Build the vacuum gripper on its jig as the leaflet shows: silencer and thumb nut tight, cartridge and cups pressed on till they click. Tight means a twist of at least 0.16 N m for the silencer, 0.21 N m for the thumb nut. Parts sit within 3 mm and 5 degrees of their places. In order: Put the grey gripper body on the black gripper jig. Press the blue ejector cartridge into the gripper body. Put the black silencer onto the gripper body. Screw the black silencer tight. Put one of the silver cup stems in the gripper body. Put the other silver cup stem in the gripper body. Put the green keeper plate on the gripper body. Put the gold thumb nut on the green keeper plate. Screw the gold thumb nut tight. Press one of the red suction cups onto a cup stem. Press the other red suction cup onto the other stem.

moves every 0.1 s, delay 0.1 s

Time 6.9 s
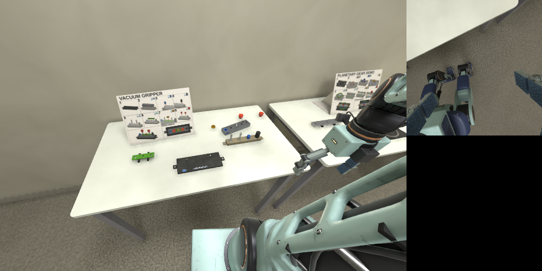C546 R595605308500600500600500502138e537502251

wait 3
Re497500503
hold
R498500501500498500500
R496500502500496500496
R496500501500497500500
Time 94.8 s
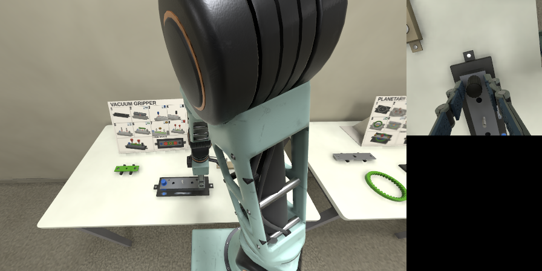C546 R497652326501600500504500400039e506508279

R500493500500494500500
R500489500500492500500
R500487500500489500500
R501484501500486500500
R502483501500483500500
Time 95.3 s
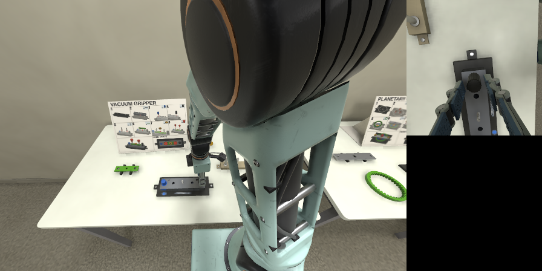C546 R498647326501600500520500402039e510507276

R503486502499482500500
R503490504499482500500
R505494505500483500500
R506497505500483500500
R507499505500483500500
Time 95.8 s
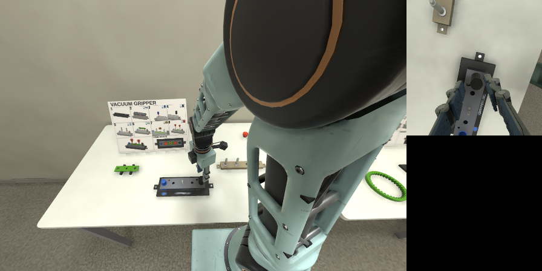C546 R500640328501600501551500414039e517504273

R507500506500482500500
R507500507500482500500
R507500507500482500500
R507500506500483500500
R508500506500483500500
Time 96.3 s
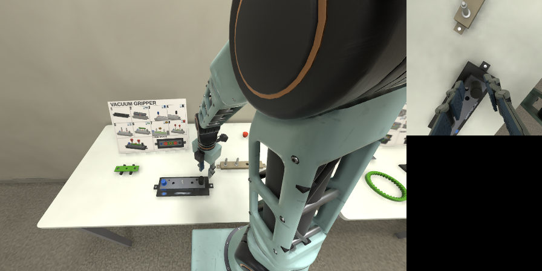C546 R503640331500600501577500436039e518505274

R508499506500482500500
R508499506500482499500
R507500507500483499500
R507500507500483500500
R506499507500482500500
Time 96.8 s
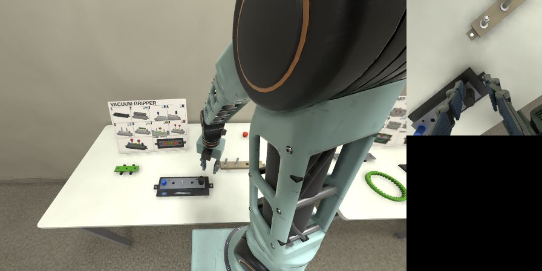C546 R507640334501600500592499461039e518505277

R506499507500482500500
R507499507500483500500
R507499506500483500500
R507499506500482500500
R508500506500482500497
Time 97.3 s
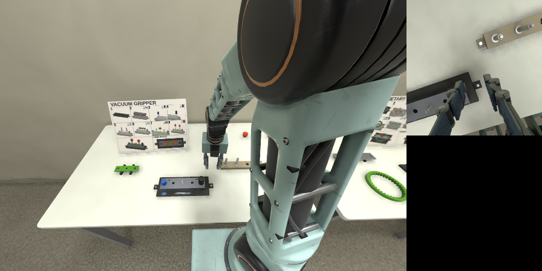C546 R511639338500600500600500498039e520505279

R508500506500483500500
R507500506500483500500
R507500507500483499500
R508500507500483499500
R507500507500482500500
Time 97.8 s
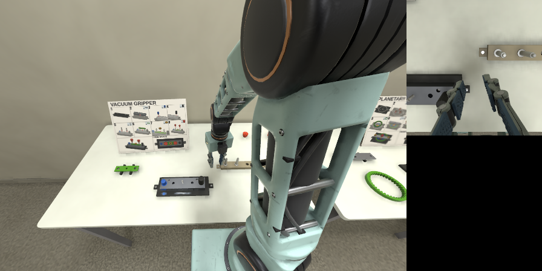C546 R516639342501600500595499531036e521506281

R507500506500483500500
R508500506500483500500
R508499506500483500500
R508499507500482500500
R507500507500482500500
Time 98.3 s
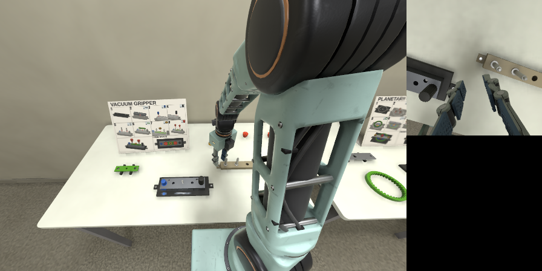C546 R520639345500600500579500561036e522506284

R506500506500483500500
R507500506500483500500
R507500507500482500500
R507500507500482500497
R508500507500483500500
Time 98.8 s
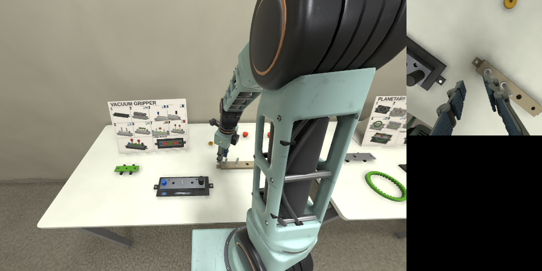C546 R524639349500600500554500584036e524507287

R508500506500483500500e500502504
R507500507500483500500
R506500507500482500500
R507500506500482500500
R506502506501483500500
